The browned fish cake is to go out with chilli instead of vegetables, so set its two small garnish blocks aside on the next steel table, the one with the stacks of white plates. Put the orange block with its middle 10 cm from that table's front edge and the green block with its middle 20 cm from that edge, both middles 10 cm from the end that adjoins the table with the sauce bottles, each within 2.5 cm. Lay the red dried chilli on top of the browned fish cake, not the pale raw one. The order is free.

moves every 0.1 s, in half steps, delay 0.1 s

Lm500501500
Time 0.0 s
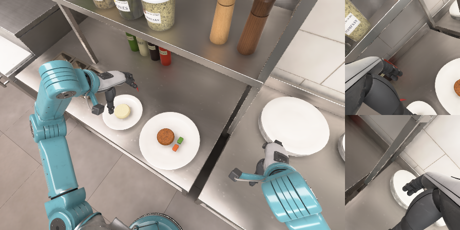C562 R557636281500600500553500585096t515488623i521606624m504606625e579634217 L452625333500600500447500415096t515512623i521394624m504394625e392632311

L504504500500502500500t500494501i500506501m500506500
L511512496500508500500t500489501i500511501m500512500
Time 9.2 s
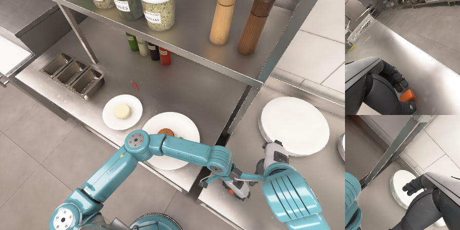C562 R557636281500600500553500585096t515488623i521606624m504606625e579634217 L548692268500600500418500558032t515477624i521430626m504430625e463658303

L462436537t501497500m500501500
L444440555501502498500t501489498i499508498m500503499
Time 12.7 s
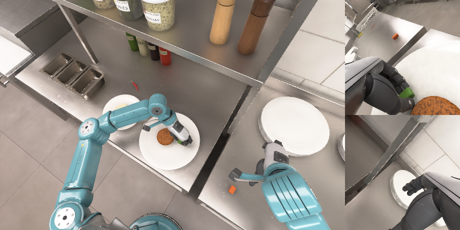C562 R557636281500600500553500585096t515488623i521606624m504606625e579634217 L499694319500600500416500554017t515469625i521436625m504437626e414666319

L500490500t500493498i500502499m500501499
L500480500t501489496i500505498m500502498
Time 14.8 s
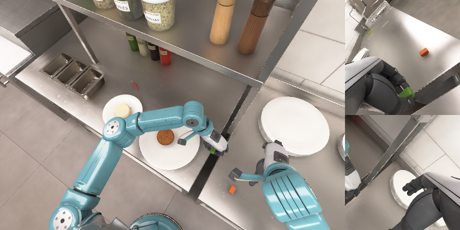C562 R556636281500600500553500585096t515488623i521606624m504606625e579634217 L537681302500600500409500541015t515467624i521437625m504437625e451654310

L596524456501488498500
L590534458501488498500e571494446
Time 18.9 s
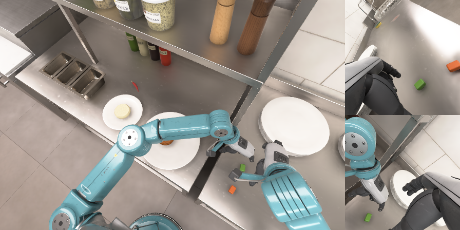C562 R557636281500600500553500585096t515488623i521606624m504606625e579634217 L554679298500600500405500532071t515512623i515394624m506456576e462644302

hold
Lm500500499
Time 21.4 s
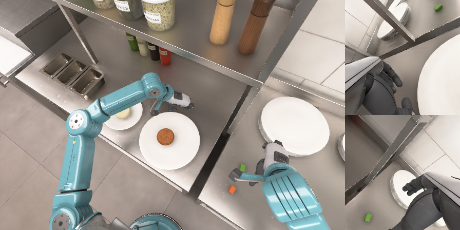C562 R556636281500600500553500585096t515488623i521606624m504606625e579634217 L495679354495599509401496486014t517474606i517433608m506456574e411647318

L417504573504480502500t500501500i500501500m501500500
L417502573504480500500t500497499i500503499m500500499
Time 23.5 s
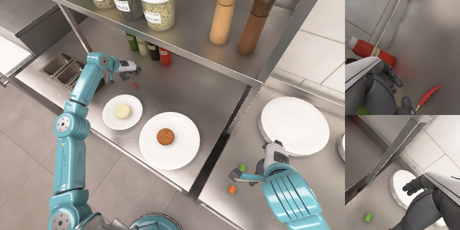C562 R557636281500600500553500585096t515488623i521606624m504606625e579634217 L438686401491598515415500448013t517473607i517433608m506456574e401650317

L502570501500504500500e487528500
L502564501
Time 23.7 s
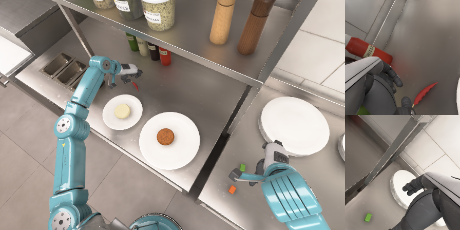C562 R556636281500600500553500585096t515488623i521606624m504606625e579634217 L439693401491598516414500449013t517473607i517433608m506456574e399653317

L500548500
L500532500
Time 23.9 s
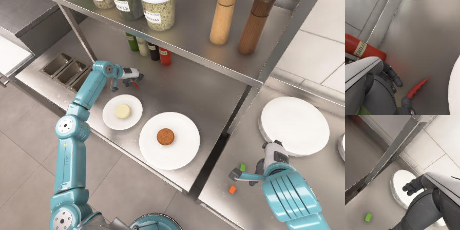C562 R557636281500600500553500585096t515488623i521606624m504606625e579634217 L439698402491598516414500449013t517473607i517433608m506456574e399656317

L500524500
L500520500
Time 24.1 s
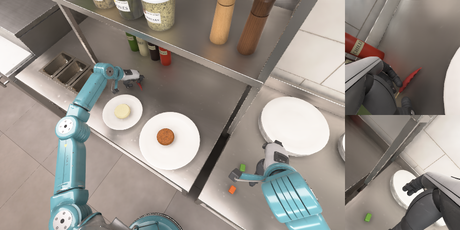C562 R556635280500600500553500585096t515488623i521606624m504606625e579634217 L439699402492598516414501449013t517473607i518434606m506456574e398657317

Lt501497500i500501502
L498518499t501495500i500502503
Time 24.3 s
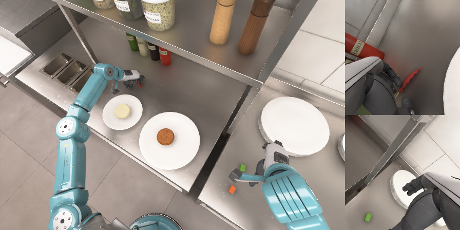C562 R556636280500600500553500585096t515488623i521606624m504606625e579634217 L439699402492598516414502449012t517473607i518435605m506456574e398657317

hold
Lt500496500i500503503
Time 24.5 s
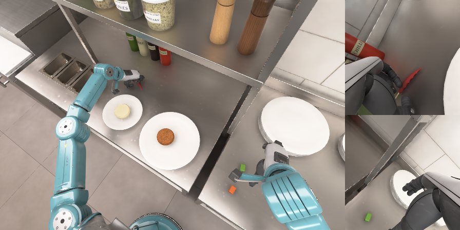C562 R557636280500600500553500585096t515488623i521606624m504606625e579634217 L439699402493598517414502449007t518469607i518437606m506456574e398657317

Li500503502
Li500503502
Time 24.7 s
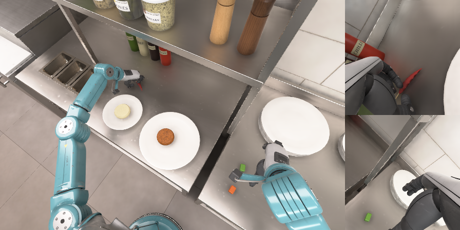C562 R557636280500600500553500585096t515488623i521606624m504606625e579634217 L439699402493598517414502449005t518468607i518438606m506456574e398657317

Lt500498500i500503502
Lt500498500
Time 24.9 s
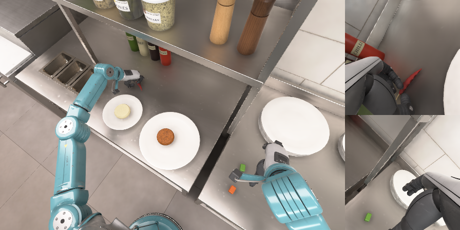C562 R557636280500600500553500585096t515488623i521606624m504606625e579634217 L439699402493598517414502449003t518467607i518440605m506456574e398657317

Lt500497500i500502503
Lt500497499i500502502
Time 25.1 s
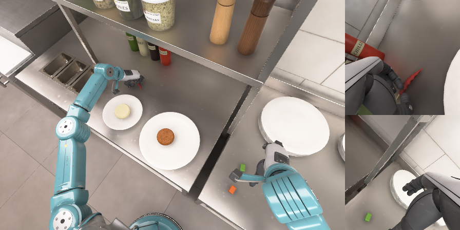C562 R557636280500600500553500585096t515488623i521606624m504606625e579634217 L439699402493598517414502449001t518465607i519441606m506456574e398657317

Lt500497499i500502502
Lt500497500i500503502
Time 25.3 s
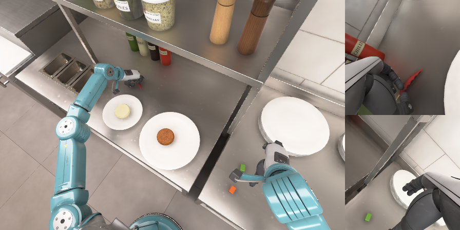C562 R557636280500600500553500585096t515488623i521606624m504606625e579634217 L440699402493598517414502449000t518464606i519442606m506456574e398657317

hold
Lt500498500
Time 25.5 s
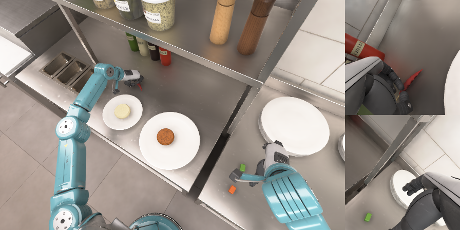C562 R557636280500600500553500585096t515488623i521606624m504606625e579634217 L439699402493598516414502449000t518462606i519444605m506456574e398657317

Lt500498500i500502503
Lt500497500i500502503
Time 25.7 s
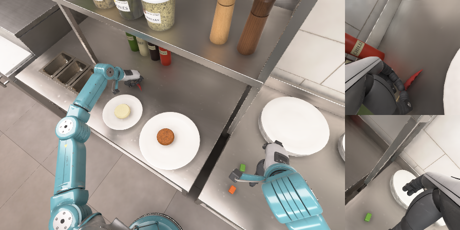C562 R557636280500600500553500585096t515488623i521606624m504606625e579634217 L439699402493598516414502449000t518461607i519446605m506457574e398657317

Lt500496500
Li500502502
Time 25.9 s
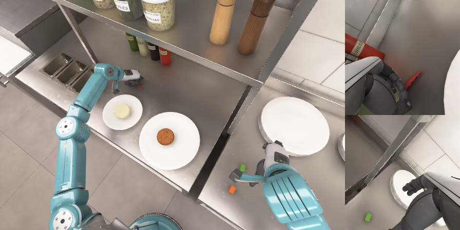C562 R557636280500600500553500585096t515488623i521606624m504606625e579634217 L440699402493598516414502449000t518460607i519447606m506457574e398657317

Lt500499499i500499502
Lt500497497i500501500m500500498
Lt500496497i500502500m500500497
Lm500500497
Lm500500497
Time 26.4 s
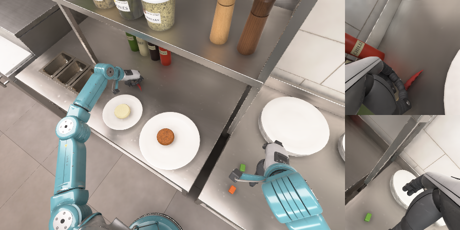C562 R557636280500600500553500585096t515488623i521606624m504606625e579634217 L439699402493598516414502449000t518458606i519447605m506456571e398657317

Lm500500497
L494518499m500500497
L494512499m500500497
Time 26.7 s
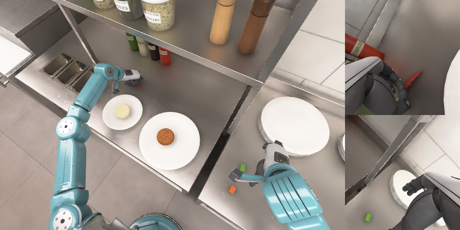C562 R557636280500600500553500585096t515488623i521606624m504606625e579634217 L439699402493598516414502449000t518458606i519447605m506456569e398657317

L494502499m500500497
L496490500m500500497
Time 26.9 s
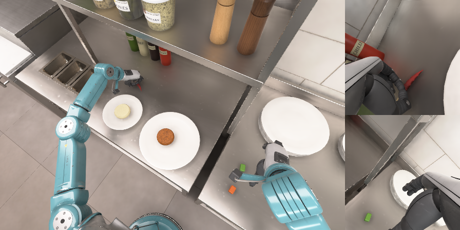C562 R557636280500600500553500585096t515488623i521606624m504606625e579634217 L439699401492598516414501449000t518458606i519447605m506456568e398656317

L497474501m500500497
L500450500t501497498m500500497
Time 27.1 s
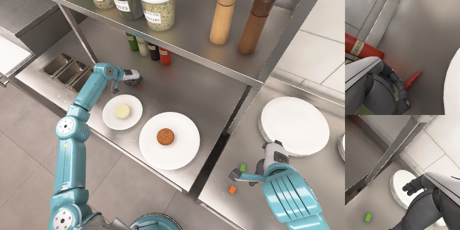C562 R556636281500600500553500585096t515488623i521606624m504606625e579634217 L438698402491598516414500449000t517458606i519447606m507456566e399655317

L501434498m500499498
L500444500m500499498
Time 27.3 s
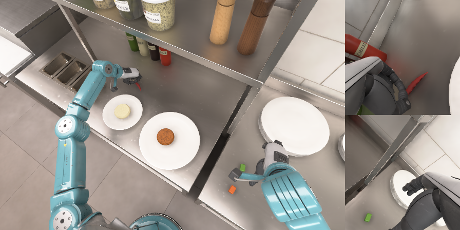C562 R556635281500600500553500585096t515488623i521606624m504606625e579634217 L439692402491598516414500449000t517458606i519447606m507456564e400652317

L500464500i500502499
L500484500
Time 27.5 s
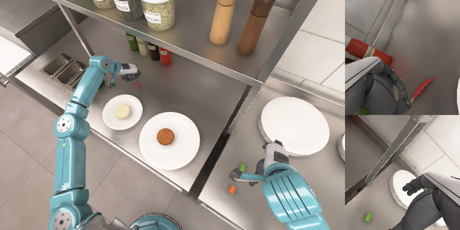C562 R556635281500600500553500585096t515488623i521606624m504606625e579634217 L438686401491598516414500449000t518458606i519447606m507455563e401650317

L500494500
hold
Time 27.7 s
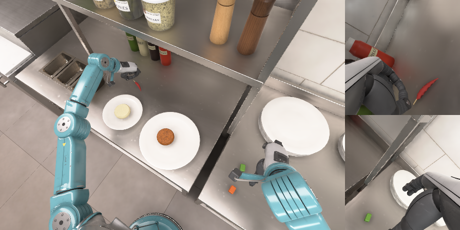C562 R556636281500600500553500585096t515488623i521606624m504606625e579634217 L438685401491598516414500449000t518458606i519447606m507455562e401650317

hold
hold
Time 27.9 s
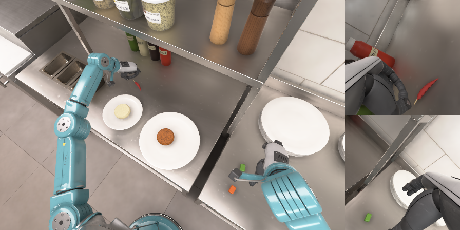C562 R556636281500600500553500585096t515488623i521606624m504606625e579634217 L439685401491598516414500449000t518458606i519447606m507455562e401650317

L504510502498496499500t500498499i500501500m500500501
L508518502495494497500t500505500i499495501m500501505
L511524501493490496500t500511501i499488501m500502508
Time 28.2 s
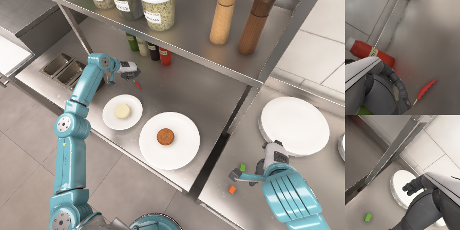C562 R556636281500600500553500585096t515488623i521606624m504606625e579634217 L439686402491599515415500448000t518459606i519447606m507455563e402651318

L513526502492488494500t500512500i498487501m500500507
L510528503494488495500t500511502m500500504
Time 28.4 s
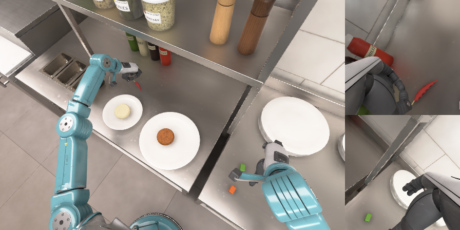C562 R557636281500600500553500585096t515488623i521606624m504606625e579634217 L440689401492599511417500445001t518465606i518440607m507457568e403652318

L508528502493490496500m500500505
L504530500t500503500
